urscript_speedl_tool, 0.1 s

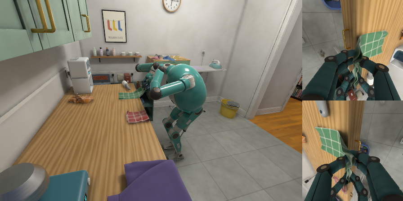R -51 485 1275, -45 84 -30, 78 53 32, 0, tips 0 -13 145, 12 -1 146, -12 -1 146. L -32 484 1196, -54 84 3, -84 -54 -11, 0, tips 0 14 145, 12 0 145, -12 0 146. Base. Camera 1433, 1 44 90, 100 -3 0

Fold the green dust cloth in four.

speedl(in_tool([-0.009, -0.008, -0.081, -0.24, -0.01, 0.05]), a=5) # right
rq_move(255) # right
set_thumb([0.000, 0.000, 0.000]) # right
set_index([0.000, 0.000, 0.010]) # right
set_middle([0.000, 0.000, 0.000]) # right
speedl(in_tool([-0.009, 0.002, -0.083, 0.23, 0.02, -0.03]), a=5) # left
rq_move(255) # left
set_thumb([0.000, 0.000, 0.000]) # left
set_index([0.000, 0.000, 0.000]) # left
set_middle([0.000, 0.000, 0.000]) # left
set_base([0.000, 0.000, 0.00])
